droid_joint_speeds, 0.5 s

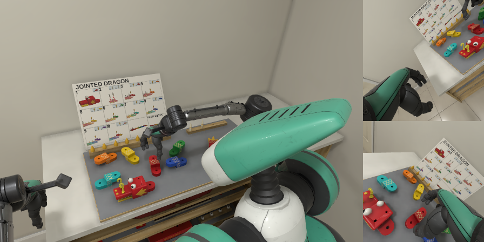R joints 128 28 -89 104 71 -85 77, 580 -3 128, 0 2 -100, 100 1 0, 66, tips 15 8 124, 24 89 125, 6 89 125, -10 40 66, -21 39 59. L joints 86 91 -39 106 100 -78 -2, 522 404 172, 0 0 -100, -94 34 0, 49, tips 15 -15 125, 24 -79 126, 6 -78 125, -10 -40 66, -21 -39 60. Torso joints 81. Base. Camera -4 438 726, 60 -60 -53, -68 -73 6

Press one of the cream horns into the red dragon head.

[-0.10, 0.70, 0.01, 0.12, 0.14, 0.42, -0.91, 0.72, 0.001, 0.020, 0.000, 0.000, -0.031, 0.000, 0.000, -0.029, 0.000, 0.000, 0.000, 0.000, 0.000, 0.000, 0.000, 0.00, 0.00, 0.00, 0.00, 0.00, 0.00, 0.00, 0.49, 0.000, 0.000, 0.000, 0.000, 0.000, 0.000, 0.000, 0.000, 0.000, 0.000, 0.000, 0.000, 0.000, 0.000, 0.000, 0.001, 0.000, 0.000, 0.000]
